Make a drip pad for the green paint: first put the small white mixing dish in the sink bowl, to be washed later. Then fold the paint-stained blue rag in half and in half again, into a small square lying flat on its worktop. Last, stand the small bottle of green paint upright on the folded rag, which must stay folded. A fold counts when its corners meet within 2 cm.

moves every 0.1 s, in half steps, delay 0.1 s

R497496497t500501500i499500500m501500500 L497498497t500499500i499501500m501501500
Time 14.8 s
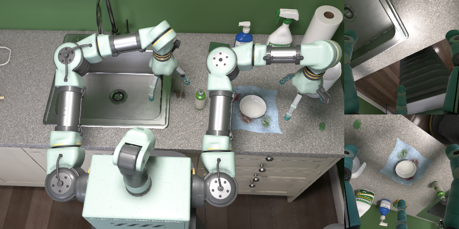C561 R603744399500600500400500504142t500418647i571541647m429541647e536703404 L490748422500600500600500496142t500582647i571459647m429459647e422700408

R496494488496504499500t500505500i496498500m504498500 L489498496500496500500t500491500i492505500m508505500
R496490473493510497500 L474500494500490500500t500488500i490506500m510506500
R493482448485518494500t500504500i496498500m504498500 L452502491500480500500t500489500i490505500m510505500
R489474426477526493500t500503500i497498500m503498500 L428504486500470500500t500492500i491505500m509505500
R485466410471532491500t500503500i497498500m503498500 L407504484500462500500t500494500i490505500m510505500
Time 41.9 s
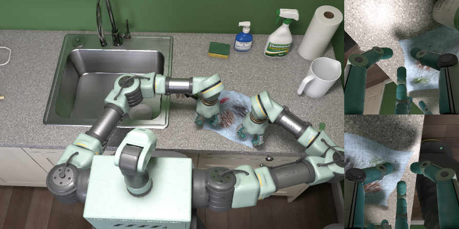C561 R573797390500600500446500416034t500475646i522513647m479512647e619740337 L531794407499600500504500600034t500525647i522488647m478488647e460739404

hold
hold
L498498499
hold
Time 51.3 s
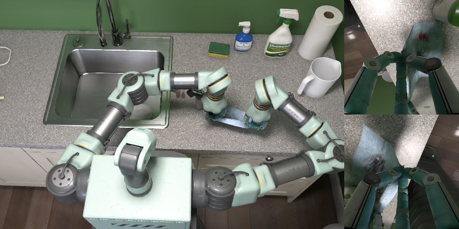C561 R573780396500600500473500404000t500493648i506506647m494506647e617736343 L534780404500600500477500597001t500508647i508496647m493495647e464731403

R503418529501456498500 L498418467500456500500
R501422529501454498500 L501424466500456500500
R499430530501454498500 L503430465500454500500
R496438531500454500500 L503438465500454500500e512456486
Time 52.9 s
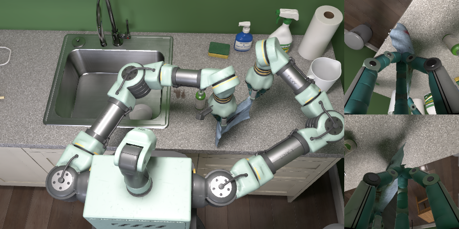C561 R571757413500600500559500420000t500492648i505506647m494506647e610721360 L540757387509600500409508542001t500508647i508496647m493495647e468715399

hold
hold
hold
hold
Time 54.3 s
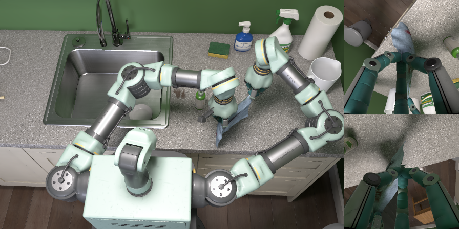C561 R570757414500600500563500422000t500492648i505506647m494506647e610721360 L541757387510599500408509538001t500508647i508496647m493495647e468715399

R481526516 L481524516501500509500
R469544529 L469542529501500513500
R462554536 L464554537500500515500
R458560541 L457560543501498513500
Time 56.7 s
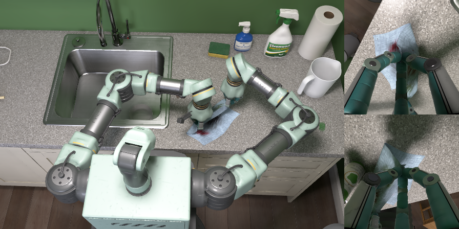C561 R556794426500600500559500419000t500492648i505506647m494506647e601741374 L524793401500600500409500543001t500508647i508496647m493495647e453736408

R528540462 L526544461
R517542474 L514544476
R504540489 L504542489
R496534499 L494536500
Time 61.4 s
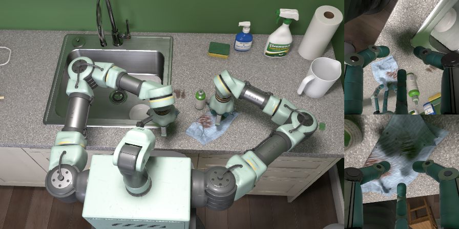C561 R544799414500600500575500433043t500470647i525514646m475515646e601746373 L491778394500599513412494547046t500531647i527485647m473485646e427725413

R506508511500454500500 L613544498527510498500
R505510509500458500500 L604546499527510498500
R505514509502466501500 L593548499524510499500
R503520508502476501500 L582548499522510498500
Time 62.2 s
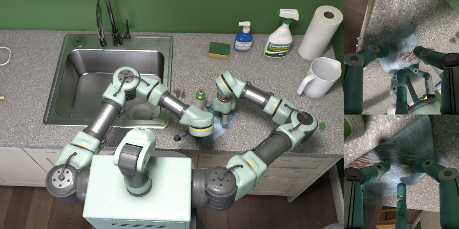C561 R546805417500600500593500464043t500470647i525514646m475515646e601746373 L523794395503592538417481552046t500531647i527485647m473485646e460729405

R499518497 L527522498
hold
R497502497
Ri500500501
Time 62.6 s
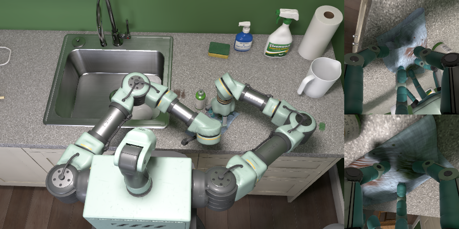C561 R546808417500600500593500464043t500471646i525514646m475515646e600748373 L529799395504590543418478553046t500531647i527485647m473485646e466731402

Rt500502500i498499500m503498500 L498498499501500498500
Rt500506498i493496498m507496498
Rm507496498
Rt500504499m504497499
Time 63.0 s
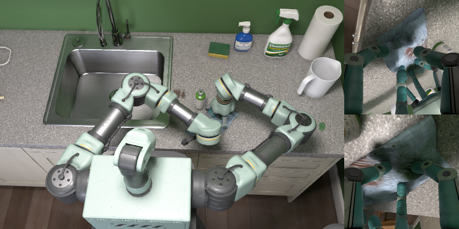C561 R546809417500600500593500464035t500474645i522513645m479513645e600748373 L529799396504590543418478553046t500531647i527485647m473485646e466732402

Ri499499500m501499500 L499496497
Rt500500501
Rt500500501
R499500497
Ri501501501m499501501 L499504502
R499500497501500498500t500499501 L501516507
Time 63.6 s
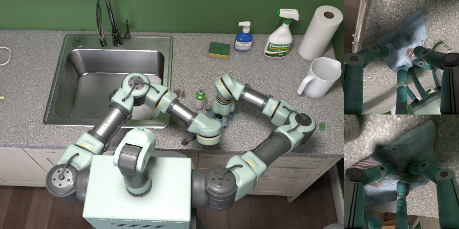C561 R546809417500600500593500464029t500477645i519511645m481511645e600748373 L530799395504590543418478553046t500531647i527485647m473485646e466732402

Ri501501501m498501501 L504526512
L503528514
L502524512
Ri501500501 L501520509
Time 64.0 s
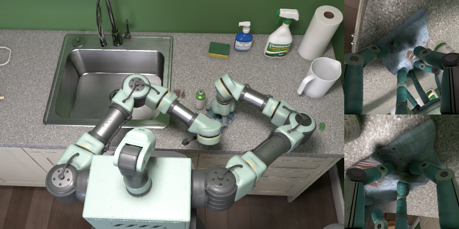C561 R546809417500600500593500464030t500477646i520512645m480512645e600748373 L530802397504590543418478553046t500531647i527485647m473485646e466734402

L498514506
hold
L497500497
L495498491
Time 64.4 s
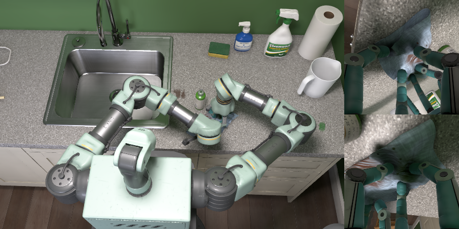C561 R546809417500600500593500465031t500477646i520512646m480512645e600748373 L530805399504590543418478553046t500531647i527485647m473485646e466736402

L491498486
L490498483
L488498482
L488498482
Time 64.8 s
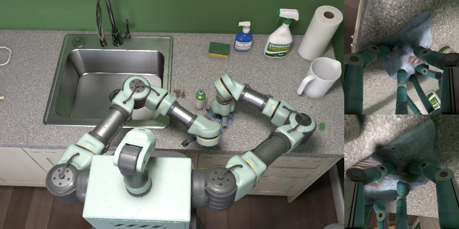C561 R546809417500600500593500465031t500477646i520512646m480512645e600748373 L530805397505590544418478553046t500531647i527485647m473485646e466736402

L489498480
L490498481
L491498486
hold
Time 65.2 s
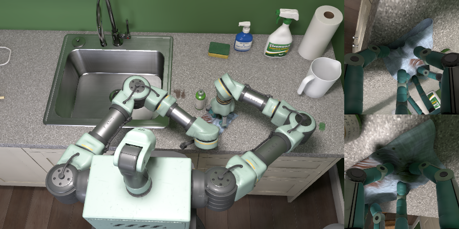C561 R546809417500600500593500465031t500477646i520512646m480512645e600748373 L528805394505590544418478553046t500531647i527485647m473485646e466736402

L496488494
L497472497
L499458497
L499454497
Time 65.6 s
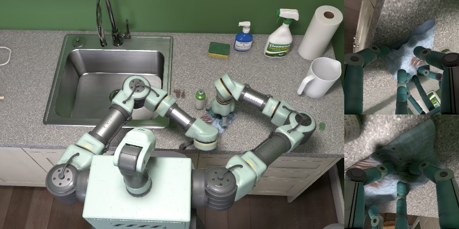C561 R546809417500600500593500465031t500477646i520512646m480512645e600748373 L528804393504590544418478553046t500531647i527485647m473485646e466735402

L498462499
hold
hold
hold
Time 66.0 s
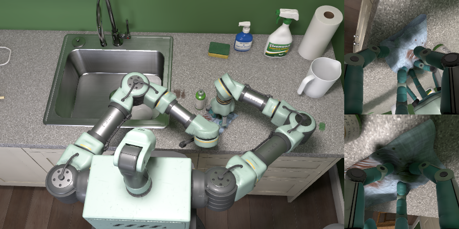C561 R546809417500600500593500465031t500477646i520512646m480512645e600748373 L528798393505590543418478553046t500531647i527485647m473485646e466731402

hold
R499484497
R501464498
R504446500499502502500
R511438500498506506500t500495500i504503500m496502501 L497496497
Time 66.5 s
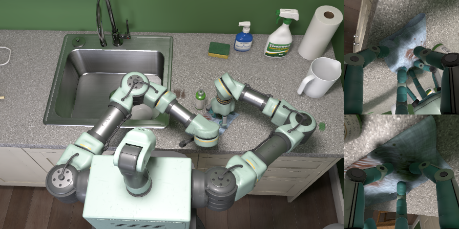C561 R546807417500600500593500464032t500476646i520512646m479512646e601747373 L528798394504590543418478553046t500531647i527485647m473485646e466731402

R517450500495516513500i505503500
R523466503493524519500 L498496499
R530482506490532524500m498501500 L504498512
R535490505489536528500 L508498529
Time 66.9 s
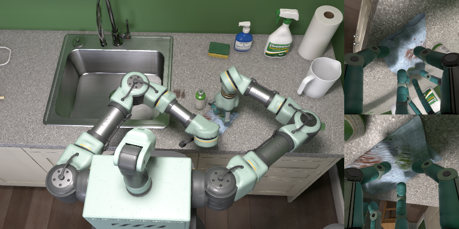C561 R548799417495600498591504458041t500471646i524514646m476514647e603743371 L527798393504590544418478553046t500531647i527485647m473485646e466731402

R538494507486538529500 L512500546
R540496507486538529500 L513500555
R540496507488538530500 L515500560
R538496507489536528500 L515500560
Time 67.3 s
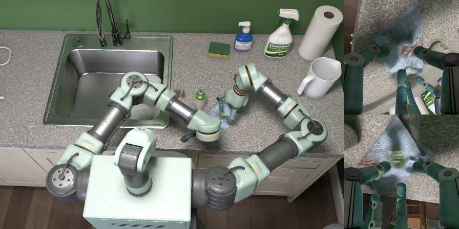C561 R554798419479598494579514441042t500471646i525515646m475514646e607745365 L530798399504590543418478553046t500531647i527485647m473485646e465731403

R537496504490534526500 L516504558
R533496505490532524500 L512512550
R527496502493526519500 L507522535
R519498501494520515500 L503530519
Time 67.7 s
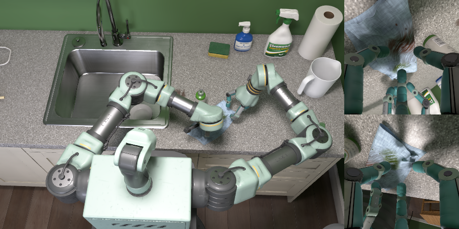C561 R560798420463593493564520426042t500471646i525515646m475514646e610747359 L532799409504590543418478553046t500531647i527485647m473485646e464733403

L500532506
L498526499
L497516497
L497506497
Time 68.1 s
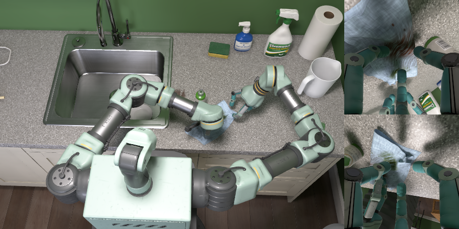C561 R562798420457590494556522420042t500471646i525515646m475514646e611748357 L533804412504590543418478553046t500531647i527485647m473485646e464737403

hold
hold
R486504497
R475514497
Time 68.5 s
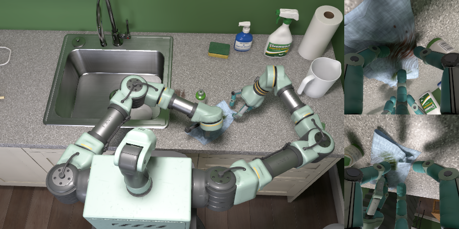C561 R562798420457590495556522420042t500471646i525515646m475514646e611748357 L533805411504590544418478553046t500531647i527485647m473485646e464737403

R469520496
R474522496
R482520497
R488520497
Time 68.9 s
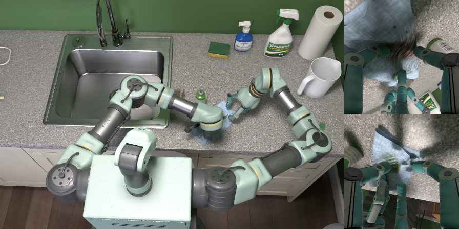C561 R558801420457590494556522420042t500471646i525515646m475514646e610749358 L533805411504590543418478553046t500531647i527485647m473485646e464737403

R493520497
R495518496
R497512497 Li501499500
hold
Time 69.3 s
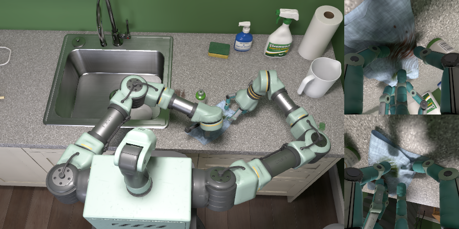C561 R557805420457590494556522420042t500471646i525515646m475514646e609751358 L533805411504590543418478553046t500531647i527485647m473485646e464737403

R502500501
R507498503
R511498504
R514498503
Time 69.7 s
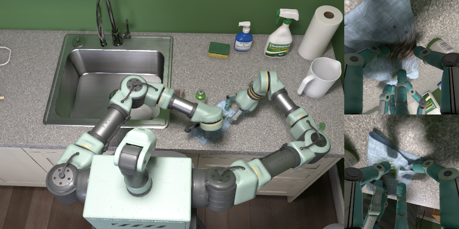C561 R558806420457590495556522420042t500471646i525515646m475514646e609752358 L533805411504590543418478553046t500531647i527484646m473485646e464737403

R516498504
R516496504i500500501
R515496506
R513496505i501500501
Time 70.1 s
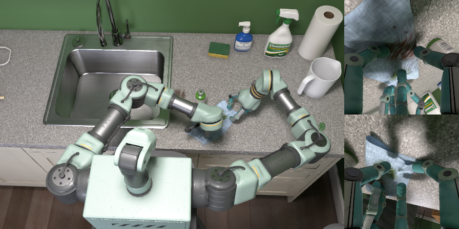C561 R561806421456590494556522420041t500471646i524514646m475514646e609751358 L533805411504590543418478553046t500531647i527484646m473485646e464737403

hold
R503494499 L499494497
R499480497 L498478495
R497462497i502501500 L494454489
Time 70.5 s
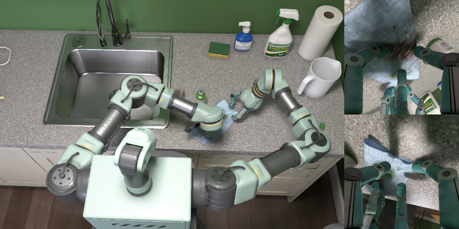C561 R562805422456590494556522420042t500471646i525514647m475514646e609751358 L533805411504590543418478553046t500531647i527484646m473485646e464737403

R487450495505500498500i501501500 L478426480497500501500
R473448493511502494500 L455410473491500501500
R451462489522502489500 L422414469484500502500e432450529
R433478484529504486500 L397428467478500502500i500501500e410466535
